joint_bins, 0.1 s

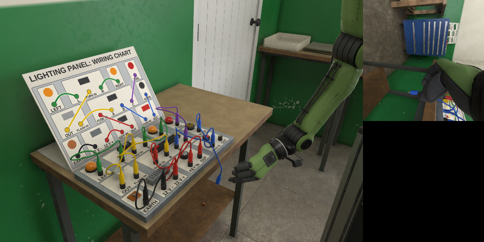R joints -27 6 55 37 -59, 240 -246 780, 62 -54 -57, 69 72 6, 12, tips 15 28 125, 15 65 126, 7 44 74, -10 40 66. Torso joints 933. Camera 616 352 1332, -28 -84 -47, -95 32 1

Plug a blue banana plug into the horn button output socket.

129 128 126 128 123 30 128 128 128 128 128 128 128 128 128 128 128 128 128
